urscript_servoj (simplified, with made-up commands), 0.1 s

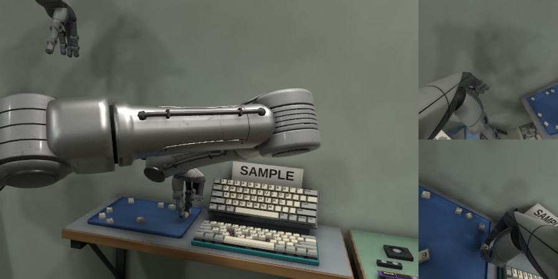R joints 60 87 -79 128 40 -67 96, 585 -400 39, 0 0 -100, 91 -41 0, 3, tips 16 36 134, 17 64 135, 7 47 76, -11 44 68. L joints 120 35 -64 73 -96 99 -117, 583 -67 442, 0 0 -100, -100 0 0, 104, tips 9 10 133, 25 -112 135, 6 -113 135, -11 -113 131. Torso joints 666. Base. Camera -398 -496 407, 98 4 -17, 5 -100 6
right: servoj([1.0427, 1.5160, -1.3763, 2.2408, 0.7062, -1.1766, 1.6806])
right: rq_move(246)
right: set_thumb([0.016, 0.036, 0.134])
right: set_index([0.017, 0.064, 0.135])
right: set_middle([0.007, 0.047, 0.076])
right: set_ring([-0.011, 0.044, 0.068])
left: servoj([2.0928, 0.6143, -1.1206, 1.2764, -1.6842, 1.7222, -2.0356])
left: rq_move(0)
left: set_thumb([0.009, 0.010, 0.133])
left: set_index([0.025, -0.112, 0.135])
left: set_middle([0.006, -0.113, 0.135])
left: set_ring([-0.011, -0.113, 0.131])
set_torso([0.666])
set_base([0.000, 0.000, 0.0000])

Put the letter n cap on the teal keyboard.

right: servoj([1.0539, 1.5241, -1.3833, 2.2489, 0.7139, -1.1871, 1.6949])
right: rq_move(255)
right: set_thumb([0.016, 0.039, 0.133])
right: set_index([0.017, 0.062, 0.135])
right: set_middle([0.007, 0.047, 0.077])
right: set_ring([-0.011, 0.044, 0.069])
left: servoj([2.0924, 0.6147, -1.1206, 1.2780, -1.6843, 1.7221, -2.0346])
set_base([0.000, 0.000, -0.0001])
